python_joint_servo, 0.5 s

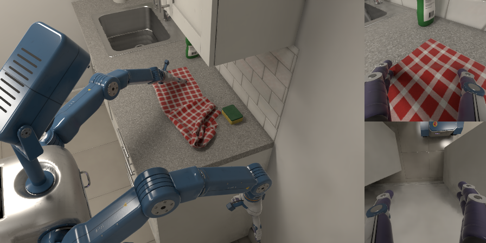R joints 131 0 65 0 -64 -90, 659 -225 1015, 0 0 -100, 0 100 0, 126, tips 0 -75 146, 12 74 147, -12 74 147. L joints 103 37 41 -59 -10 142, 736 695 929, 60 53 -60, 62 -78 -6, 126, tips 0 76 145, 12 -74 147, -12 -74 147. Torso joints 717. Camera 253 -686 2095, 25 65 -72, 93 -38 -2
right.servo_j([2.279, -0.001, 1.137, 0.000, -1.126, -1.570])
right.gripper.move(0.126)
right.move_thumb(0.000, -0.075, 0.146)
right.move_index(0.012, 0.074, 0.147)
right.move_middle(-0.012, 0.074, 0.147)
left.servo_j([1.806, 0.638, 0.714, -1.034, -0.175, 2.470])
left.gripper.move(0.126)
left.move_thumb(0.000, 0.076, 0.145)
left.move_index(0.012, -0.074, 0.147)
left.move_middle(-0.012, -0.074, 0.147)
torso.move(0.717)

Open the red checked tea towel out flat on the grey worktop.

right.servo_j([2.274, -0.002, 1.128, 0.001, -1.130, -1.569])
left.servo_j([1.773, 0.625, 0.681, -1.130, -0.185, 2.593])
left.move_thumb(0.000, 0.074, 0.146)
